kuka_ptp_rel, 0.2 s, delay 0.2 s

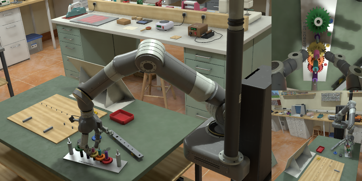R joints -56 43 -35 94 13 62 69, 567 301 80, 0 0 -100, 25 -97 0, 35, tips 0 -31 176, 30 123 158, 0 27 178, -30 122 160. Torso joints 781. Base. Camera -591 1182 1042, 63 -65 -43, -74 -66 -8

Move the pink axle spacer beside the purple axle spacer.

GRIP(21.7)
SET_thumb({thumb_x 0.0, thumb_y 2.4, thumb_z 0.0})
SET_middle({middle_x 0.0, middle_y -3.0, middle_z 0.0})
